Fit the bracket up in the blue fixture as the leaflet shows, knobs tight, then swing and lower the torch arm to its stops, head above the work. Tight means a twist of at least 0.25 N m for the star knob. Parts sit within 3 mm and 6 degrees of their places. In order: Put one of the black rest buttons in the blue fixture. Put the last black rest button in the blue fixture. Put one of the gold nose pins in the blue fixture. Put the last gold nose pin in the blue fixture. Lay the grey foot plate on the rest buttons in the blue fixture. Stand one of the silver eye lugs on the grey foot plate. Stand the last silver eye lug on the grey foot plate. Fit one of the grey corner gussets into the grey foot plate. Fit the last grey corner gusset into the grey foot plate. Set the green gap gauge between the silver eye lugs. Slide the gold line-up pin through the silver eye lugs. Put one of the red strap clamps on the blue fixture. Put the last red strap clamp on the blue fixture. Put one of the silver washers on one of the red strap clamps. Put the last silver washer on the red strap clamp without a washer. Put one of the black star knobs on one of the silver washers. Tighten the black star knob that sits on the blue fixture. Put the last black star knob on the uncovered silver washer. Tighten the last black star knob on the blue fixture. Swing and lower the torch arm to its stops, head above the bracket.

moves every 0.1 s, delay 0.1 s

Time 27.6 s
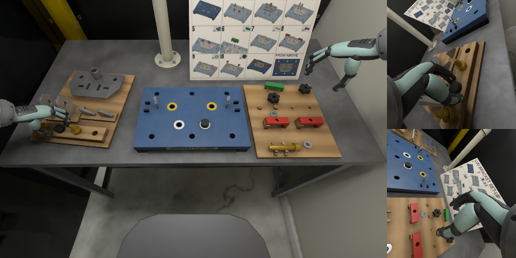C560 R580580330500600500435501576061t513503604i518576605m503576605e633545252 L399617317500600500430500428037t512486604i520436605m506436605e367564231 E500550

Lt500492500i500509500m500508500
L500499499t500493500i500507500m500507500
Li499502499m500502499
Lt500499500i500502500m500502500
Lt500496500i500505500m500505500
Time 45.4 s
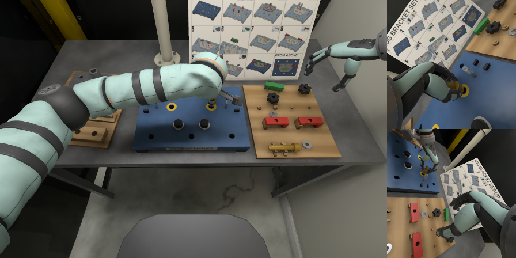C560 R579580330500600500435500576061t513503604i518576605m503576605e632545251 L515609338500600500476500403019t513477604i520445605m505444605e436572301 E500550

L499511499
L499509499
L499505499
L499502499
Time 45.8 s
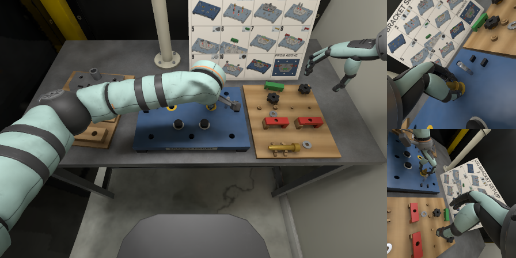C560 R579580330500600500435500576061t513503604i518576605m503576605e632545251 L515614338499600500476499403019t513477604i520445605m505445605e436575300 E500550

hold
L499499499
hold
hold
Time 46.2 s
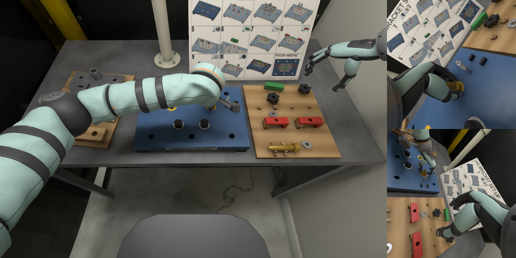C560 R579580330500600500435500576061t513503604i518576605m503576605e632545251 L515615338500600500476500403019t513477604i520445605m505445605e436576300 E500550

Lt500495499i499503499m500502500
Lt500501500i500500501m500501500
Li500499500m500499500
Lt500502500i500498500m500498500
Lt500502500i500498499m500497500
Lt500503500i500497500m500497500
Lt500506500i500492500m500493500
Li500493500
hold
